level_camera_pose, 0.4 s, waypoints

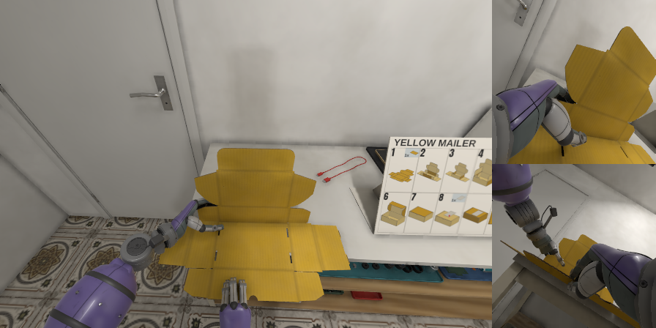R -40 547 147, -8 45 89, -5 -89 45, 0, tips 15 39 123, 21 52 125, 5 53 124, -13 51 120. L -81 494 321, 92 36 14, 8 16 -98, 59, tips 15 -11 124, 21 -85 125, 4 -84 125, -12 -83 122. Base. Camera 1314, 0 66 75, 100 0 0
R490637287492545589495411545000t500500500i500500500m500500500r500500500 L480624330592536514508516402059t500500500i500500500m500500500r500500500 B500500500

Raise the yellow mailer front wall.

R490637287492547588495412547000t506531484i497473484m500489494r502490495 L478623330592536514508516402065t500506500i500497500m500495500r500495500
